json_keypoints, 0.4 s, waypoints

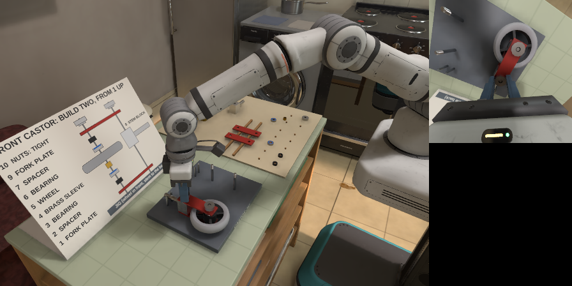R 486 566 883, 0 0 -100, -60 80 0, 25. Camera 87 975 1453, 48 -65 -59, -81 -59 -1
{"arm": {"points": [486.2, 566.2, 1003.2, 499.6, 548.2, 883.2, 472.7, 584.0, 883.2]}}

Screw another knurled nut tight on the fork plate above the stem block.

{"arm": {"points": [486.3, 566.3, 1002.9, 484.7, 549.6, 882.9, 487.7, 583.1, 882.9]}}
